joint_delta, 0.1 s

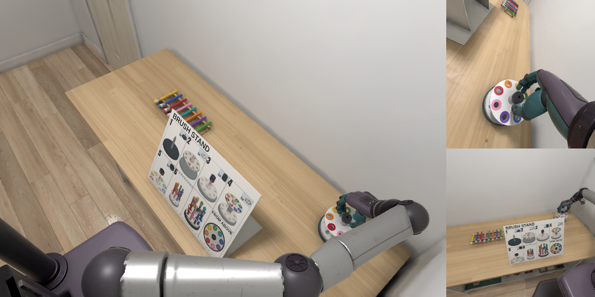R joints 40 87 65 31 -29 79 -93, 684 -181 946, 0 1 -100, 27 96 1, 37, tips 15 21 124, 24 73 125, 6 73 125, -10 40 66, -21 39 59. Torso joints 780. Base. Camera 114 -273 1836, 39 48 -79, 78 -63 0

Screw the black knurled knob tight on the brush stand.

R500500500501500499501498t500502500i500498500m500497500r500500500l500500500 B500500500
